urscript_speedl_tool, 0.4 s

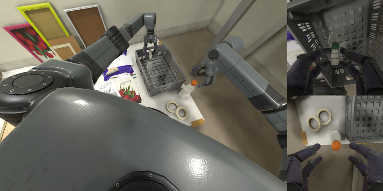R 397 581 382, 0 100 0, -30 0 95, 84, tips 22 -52 176, 22 51 176, -22 51 176, -22 -51 176. L 64 661 701, 6 97 -23, 100 -5 3, 24, tips 23 22 175, 22 -21 175, -22 -22 175, -22 22 175. Camera 879, 0 92 40, 100 0 0

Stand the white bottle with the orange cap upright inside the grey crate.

speedl(in_tool([0.011, 0.012, 0.124, 0.00, 0.00, -0.02]), a=5) # right
rq_move(113) # right
set_thumb([0.000, 0.000, 0.000]) # right
set_index([0.000, 0.000, 0.000]) # right
set_middle([0.000, 0.000, 0.000]) # right
set_ring([0.000, 0.000, 0.000]) # right
speedl(in_tool([-0.027, -0.010, -0.131, 0.00, 0.00, 0.00]), a=5) # left
rq_move(156) # left
set_thumb([0.000, 0.044, 0.003]) # left
set_index([0.000, -0.045, 0.003]) # left
set_middle([0.000, -0.043, 0.003]) # left
set_ring([0.000, 0.047, 0.003]) # left
